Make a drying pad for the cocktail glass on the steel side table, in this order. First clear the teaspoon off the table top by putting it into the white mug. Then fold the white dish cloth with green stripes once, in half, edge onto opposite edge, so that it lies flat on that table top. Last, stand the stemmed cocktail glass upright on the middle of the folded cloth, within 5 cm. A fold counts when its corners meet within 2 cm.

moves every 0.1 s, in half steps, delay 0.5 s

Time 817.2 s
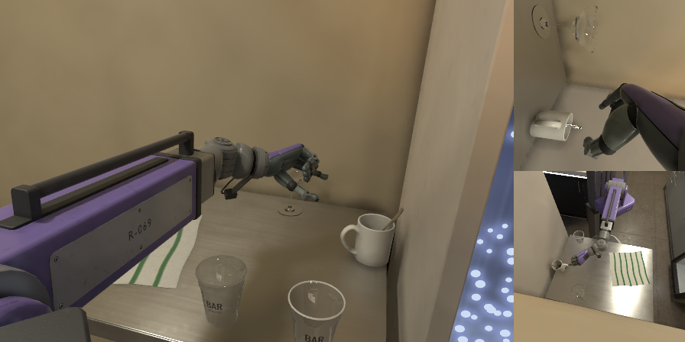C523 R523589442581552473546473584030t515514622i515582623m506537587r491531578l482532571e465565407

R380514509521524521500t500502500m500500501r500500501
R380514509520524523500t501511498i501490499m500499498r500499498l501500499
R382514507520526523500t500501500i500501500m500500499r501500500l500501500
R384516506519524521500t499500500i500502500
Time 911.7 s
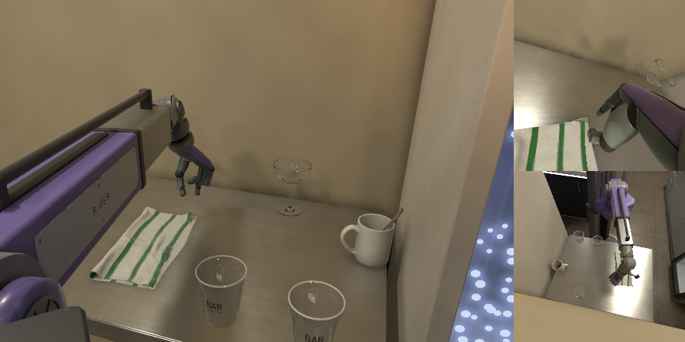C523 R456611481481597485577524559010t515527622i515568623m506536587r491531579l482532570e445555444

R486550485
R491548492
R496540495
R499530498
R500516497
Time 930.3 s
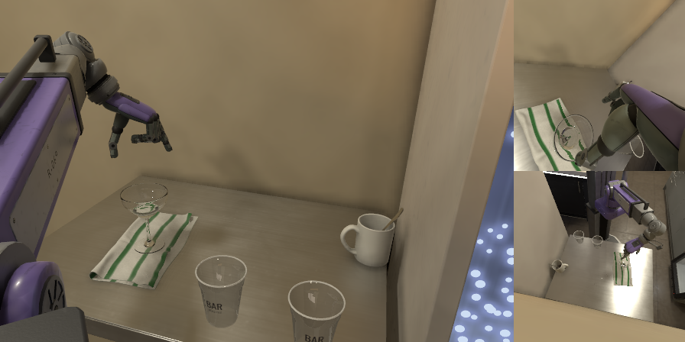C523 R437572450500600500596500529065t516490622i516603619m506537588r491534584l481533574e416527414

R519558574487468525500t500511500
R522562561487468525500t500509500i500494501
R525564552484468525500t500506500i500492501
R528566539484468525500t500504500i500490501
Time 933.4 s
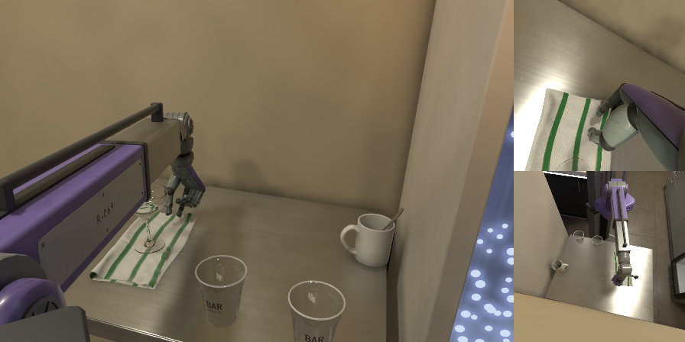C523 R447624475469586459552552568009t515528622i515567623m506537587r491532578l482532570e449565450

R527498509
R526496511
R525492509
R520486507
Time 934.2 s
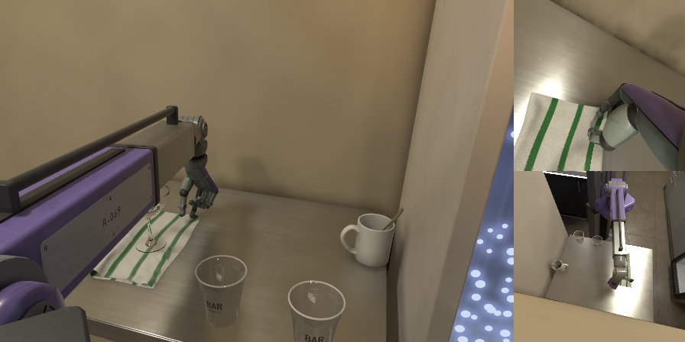C523 R455625479469586459552552568009t515528622i515567623m506537587r491532578l482532570e456566454

R517424509
R517426509
R515438506
R510460503
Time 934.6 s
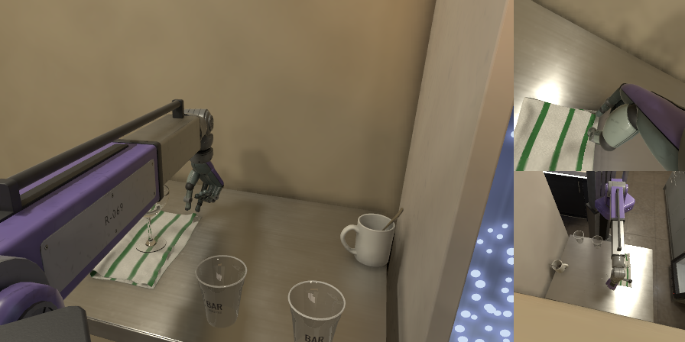C523 R459619481469586459552552568009t515528622i515567623m506537587r491532578l482532570e459561455

R504482502
hold
hold
hold
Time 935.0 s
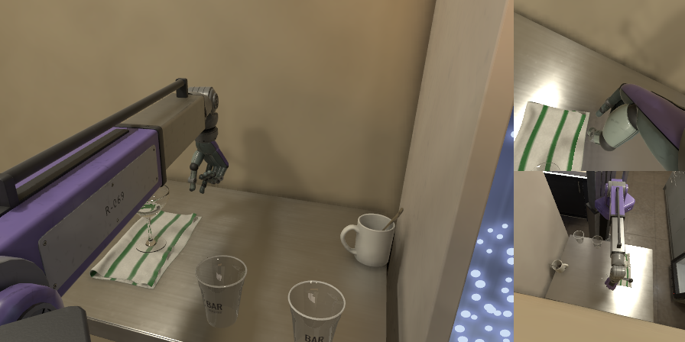C523 R462606483469586459552551568009t515528622i515567623m506537587r491532578l482532570e462549457

R503478500t500496500i500505501
R505456504t500492500i500508501
R509440505t500489500i500511500
R509438505t500488500i500511500
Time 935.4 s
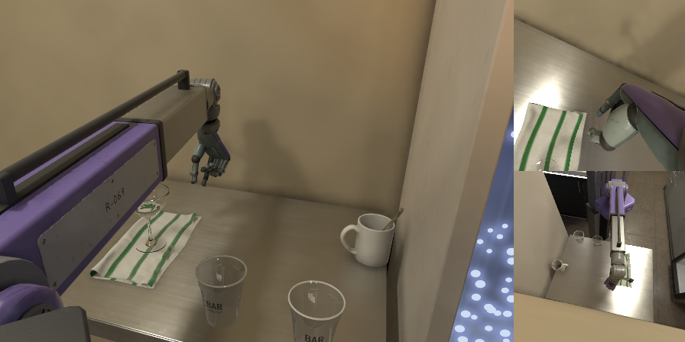C523 R462604483469586459552552568009t515528622i515567623m506537587r491532578l482532570e462548458

R508436507
R508438507
R506444505
R505452504
R504470502
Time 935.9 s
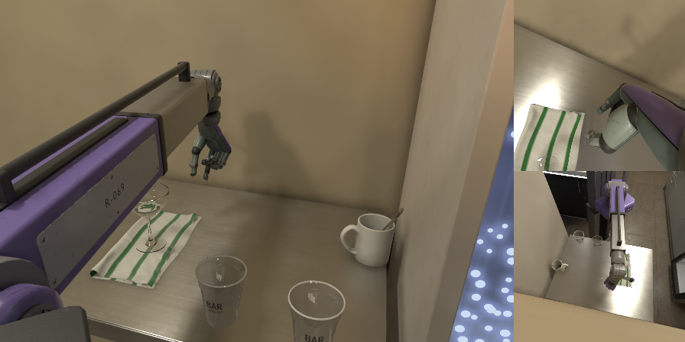C523 R463596484469586459552551568022t515519622i515576623m506537587r491532578l482532570e463540459

hold
hold
R499498498
hold
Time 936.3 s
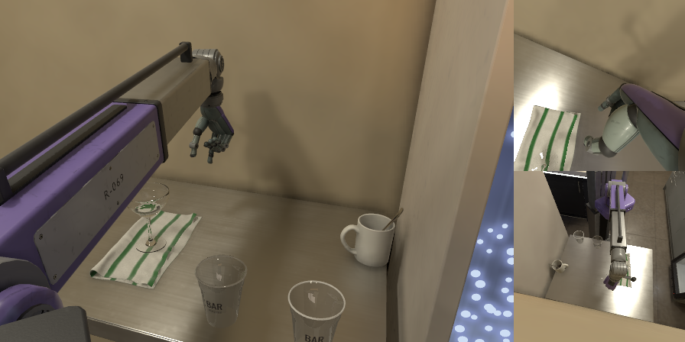C523 R465585486469586459552551568031t515513622i515582623m506537587r491532578l482532570e465531461

hold
hold
hold
hold
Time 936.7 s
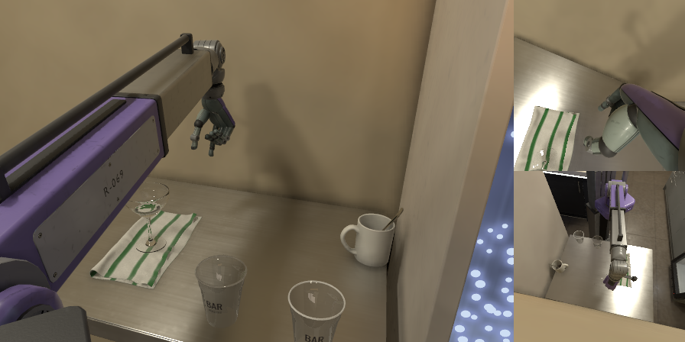C523 R465583486469586459552552568031t515513622i515582623m506537587r491532578l482532570e465529461

hold
hold
hold
hold
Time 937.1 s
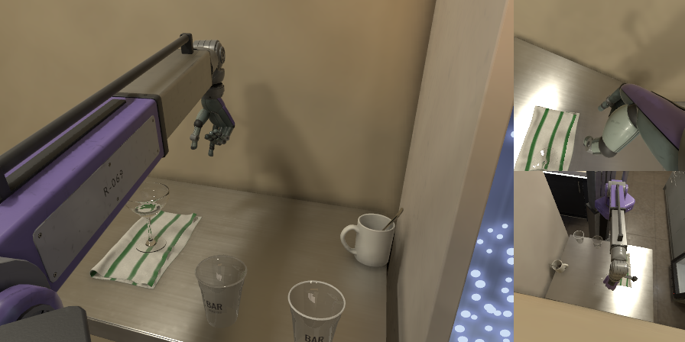C523 R465583486469586459552552568031t515513622i515582623m506537587r491532578l482532570e465529461

hold
hold
hold
hold
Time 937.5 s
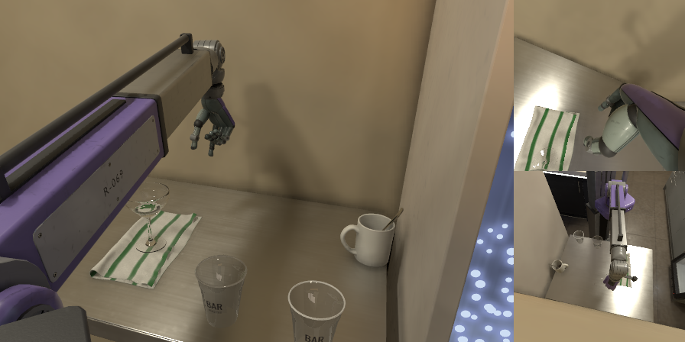C523 R465583486469586459552552568031t515513622i515582623m506537587r491532578l482532570e465529461

done
